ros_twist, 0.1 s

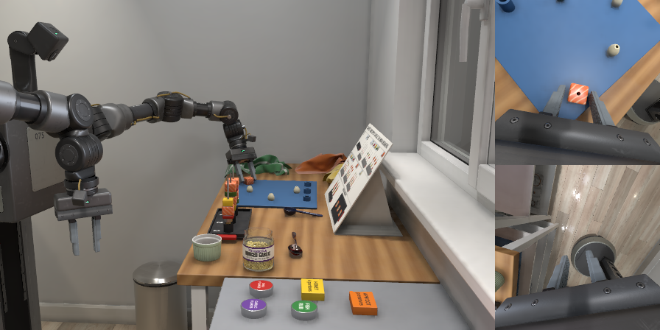R 400 -268 102, 0 0 -100, -71 -71 0, 32. L 449 712 29, 40 -35 -85, -66 -76 0, 45. Base. Camera 1056 -1172 511, -30 93 -21, 95 31 0

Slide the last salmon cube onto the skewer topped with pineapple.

right_twist: {linear: {x: 0.000, y: 0.000, z: 0.000}, angular: {x: 0.00, y: 0.00, z: 0.00}}
right_gripper: {position: 0.032}
left_twist: {linear: {x: 0.000, y: 0.000, z: 0.000}, angular: {x: 0.00, y: 0.00, z: 0.00}}
left_gripper: {position: 0.045}
cmd_vel: {linear: {x: 0.000, y: 0.000}, angular: {z: 0.00}}
